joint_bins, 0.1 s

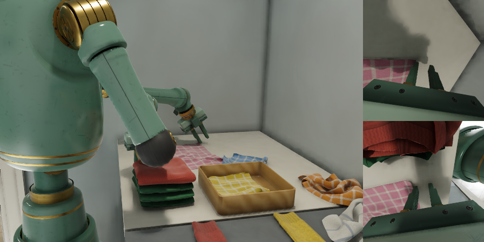R joints 21 29 -61 123 71 -123 37, 264 -94 821, 2 7 -100, -96 27 0, 26. L joints 49 1 -50 54 38 -67 -45, 625 35 827, 50 -14 -85, 82 -23 52, 26. Torso joints 380. Base. Camera -233 -977 1222, 58 78 -24, 81 -59 1

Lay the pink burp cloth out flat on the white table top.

128 128 127 130 129 126 131 60 129 128 128 128 129 127 128 59 128 128 128 128
